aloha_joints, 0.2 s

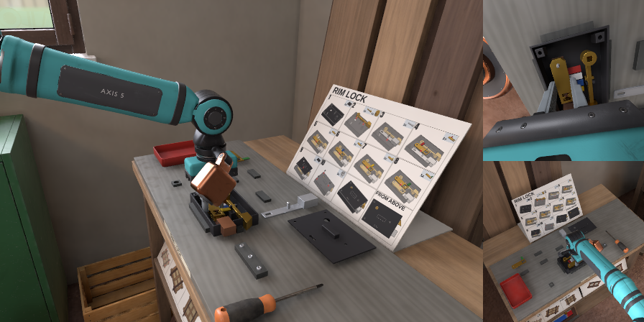R joints 3 4 105 0 71 85, 686 -30 49, 0 0 -100, 100 3 0, 26. Camera 464 -708 478, 37 84 -41, 92 -40 0
[0.048, 0.074, 1.824, 0.002, 1.239, 1.489, 0.24]

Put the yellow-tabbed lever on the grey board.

[0.050, 0.073, 1.819, 0.002, 1.247, 1.486, 0.19]
